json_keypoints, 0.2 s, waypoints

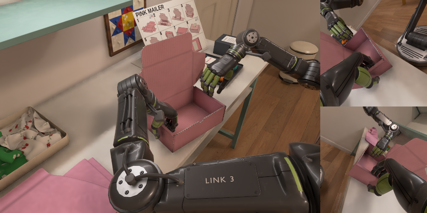R 436 -137 86, 6 26 -96, 19 95 26, 36, tips 15 21 124, 21 73 125, 4 72 126, -13 73 122, -28 74 109. L 471 118 41, 2 7 -100, 27 96 8, 28, tips 15 -25 124, 21 -68 125, 5 -68 125, -12 -69 121, -28 -71 109. Base. Camera 135 528 596, 50 -58 -64, -76 -65 0
{"right": {"points": [429.2, -168.1, 202.1, 430.8, -163.9, 78.9, 441.8, -110.8, 93.7], "thumb": [15.3, 21.2, 124.0], "index": [21.3, 72.5, 124.9], "middle": [4.0, 72.3, 125.5], "ring": [-12.9, 72.8, 122.1], "little": [-27.9, 74.4, 109.2]}, "left": {"points": [468.4, 109.4, 161.1, 477.9, 141.4, 43.3, 464.8, 95.1, 39.6], "thumb": [15.0, -25.0, 124.4], "index": [21.1, -68.4, 125.2], "middle": [4.5, -68.2, 124.9], "ring": [-12.5, -69.0, 121.4], "little": [-28.2, -71.1, 108.9]}, "base": [0.0, 0.0, 0.000]}

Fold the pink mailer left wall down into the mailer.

{"right": {"points": [430.1, -166.1, 194.5, 429.9, -164.7, 71.1, 441.3, -110.2, 85.1], "thumb": [15.4, 21.2, 124.0], "index": [21.2, 72.7, 124.9], "middle": [3.7, 74.3, 127.8], "ring": [-12.9, 72.9, 122.1], "little": [-27.9, 74.6, 109.2]}, "left": {"points": [468.7, 110.4, 161.2, 478.2, 142.7, 43.3, 464.7, 94.9, 39.7], "thumb": [15.0, -24.2, 124.8], "index": [21.2, -69.0, 125.2], "middle": [4.5, -69.6, 124.7], "ring": [-12.4, -69.2, 121.4], "little": [-27.2, -71.4, 108.9]}, "base": [0.1, 0.0, 0.000]}
